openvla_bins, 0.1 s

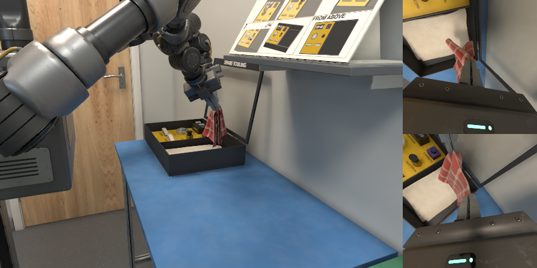R 46 -95 991, 45 60 66, 89 -37 -27, 3. L 51 -130 1110, 30 94 14, 95 -29 -10, 2. Base. Camera 434, 1 -95 -30

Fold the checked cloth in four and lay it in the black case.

132 130 133 127 125 121 0 128 130 133 127 120 129 0 128 128 128
